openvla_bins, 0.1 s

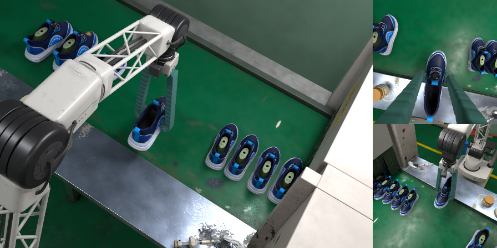R -109 -21 1461, -14 57 81, 88 44 -15, 72. Camera 1342, 14 -55 -82

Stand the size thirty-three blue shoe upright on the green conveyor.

134 114 140 128 128 128 74
